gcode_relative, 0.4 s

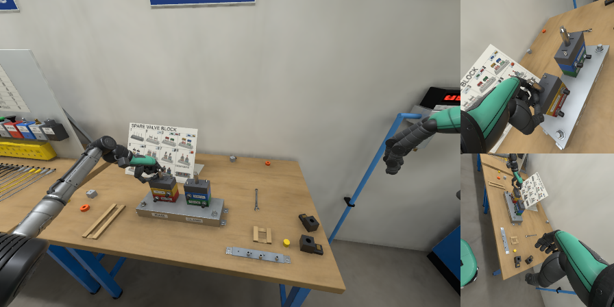R 269 -331 445, -1 0 -100, 87 50 -1, 62, tips 15 8 124, 21 85 125, 4 85 125, -13 85 122, -28 88 109. L 657 247 161, -1 -1 -100, -68 73 0, 0, tips 18 -37 106, 21 -58 108, 7 -44 64, -10 -41 58, -21 -40 52. Base. Camera 115 -10 602, 85 -10 -52, -11 -99 1

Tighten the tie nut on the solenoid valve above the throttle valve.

T1 G91 G1 X0.0 Y0.0 Z0.0 A0.0 B0.0 C0.0 S62.1
T2 G91 G1 X0.0 Y0.0 Z0.0 A0.0 B0.0 C0.0 S4.7
T2 M100 (thumb) -0.1 7.4 1.8
T2 M100 (index) -1.6 -7.3 1.6
T2 M100 (middle) 0.0 0.0 1.9
T2 M100 (ring) 0.2 0.9 1.1
T2 M100 (little) -0.4 1.0 0.8
